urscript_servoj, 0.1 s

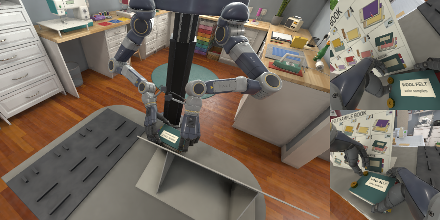R joints 85 30 -129 109 -7 -37 92, 435 -27 27, 22 66 -72, 97 -25 7, 96, tips 21 -9 124, 21 112 120, 1 102 124, -14 114 117, -28 111 98. L joints 30 65 -97 99 28 -77 78, 504 60 61, 0 -1 -100, -100 -3 0, 36, tips 15 -21 124, 24 -72 125, 7 -72 125, -9 -40 66, -22 -39 59. Torso joints 523. Base. Camera 883 -4 597, -73 -5 -69, -14 99 7
servoj([1.4802, 0.5312, -2.2460, 1.8992, -0.1279, -0.6384, 1.6013]) # right
rq_move(0) # right
set_thumb([0.021, -0.009, 0.124]) # right
set_index([0.021, 0.112, 0.120]) # right
set_middle([0.001, 0.102, 0.124]) # right
set_ring([-0.014, 0.114, 0.117]) # right
set_little([-0.028, 0.111, 0.098]) # right
servoj([0.5209, 1.1332, -1.6898, 1.7210, 0.4920, -1.3450, 1.3569]) # left
rq_move(161) # left
set_thumb([0.015, -0.021, 0.124]) # left
set_index([0.024, -0.072, 0.125]) # left
set_middle([0.007, -0.072, 0.125]) # left
set_ring([-0.009, -0.040, 0.066]) # left
set_little([-0.022, -0.039, 0.059]) # left
set_torso([0.523])
set_base([0.000, 0.000, 0.0000])

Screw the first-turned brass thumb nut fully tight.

servoj([1.4844, 0.5285, -2.2511, 1.8968, -0.1370, -0.6345, 1.6032]) # right
rq_move(26) # right
set_thumb([0.018, 0.000, 0.126]) # right
set_index([0.021, 0.113, 0.120]) # right
set_middle([0.002, 0.092, 0.125]) # right
set_ring([-0.012, 0.114, 0.118]) # right
servoj([0.4644, 1.0974, -1.6643, 1.7243, 0.4458, -1.5192, 1.5275]) # left
set_index([0.024, -0.071, 0.125]) # left
set_ring([-0.010, -0.040, 0.066]) # left
set_little([-0.021, -0.039, 0.059]) # left
set_base([0.000, 0.000, -0.0002])
